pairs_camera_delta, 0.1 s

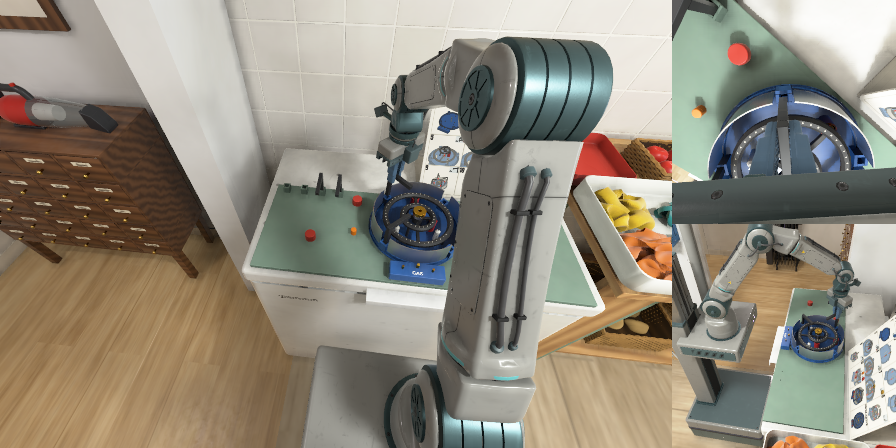R 153 -126 765, -1 62 79, 79 -48 38, 10. Base. Camera 661, 0 -62 -78

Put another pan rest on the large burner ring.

position x=+0 y=+3 z=+4 grip=-10 | base forward=+0 left=+0 turn_left=+0.0
